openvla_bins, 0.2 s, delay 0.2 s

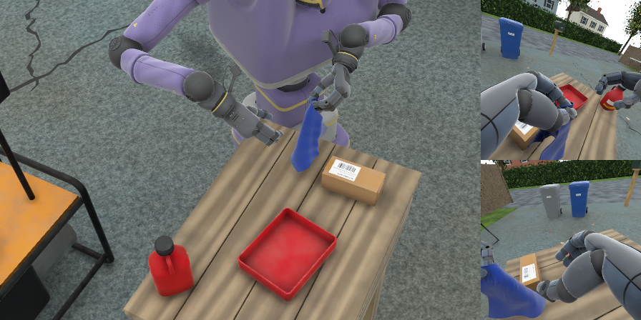R 73 -77 1489, 67 20 71, 41 70 -58, 45, tips 28 9 106, 26 70 106, 7 70 106. L 188 -141 1542, -75 63 21, -40 -68 61, 0, tips 27 -32 105, 26 -46 105, 7 -46 105. Camera 2112, -6 -65 -75

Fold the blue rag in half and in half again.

119 142 140 135 149 112 138 128 128 128 128 128 128 128 128 128 126 126 127 136 141 116 0 128 128 128 128 128 128 128 128 128
